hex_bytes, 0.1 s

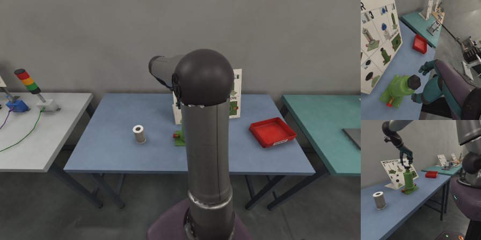R 38 493 544, 0 100 0, 100 0 0, 63, tips 15 8 124, 24 86 126, 6 86 125, -10 40 66, -22 40 60. Base. Camera 742, 0 73 68, 100 0 0

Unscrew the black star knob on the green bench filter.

80680D86580080080074F800800800800800800800800800800800800800800800800800800
